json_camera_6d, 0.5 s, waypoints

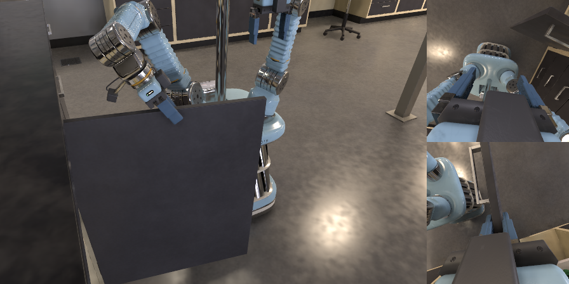R -98 -70 789, 51 61 60, 26 56 -79, 23. L 163 -313 921, -1 81 58, -90 24 -36, 94. Camera 1203, 1 -82 -58
{"right": {"position": [-0.098, -0.070, 0.789], "rotation": [0.816, -0.565, -0.125, 0.263, 0.555, -0.789], "gripper": 0.023}, "left": {"position": [0.163, -0.313, 0.921], "rotation": [0.435, 0.527, -0.730, -0.900, 0.244, -0.361], "gripper": 0.094}}

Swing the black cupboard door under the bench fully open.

{"right": {"position": [-0.099, -0.079, 0.801], "rotation": [0.806, -0.583, -0.101, 0.304, 0.553, -0.776], "gripper": 0.017}, "left": {"position": [0.163, -0.313, 0.921], "rotation": [0.435, 0.526, -0.731, -0.900, 0.242, -0.362], "gripper": 0.094}}
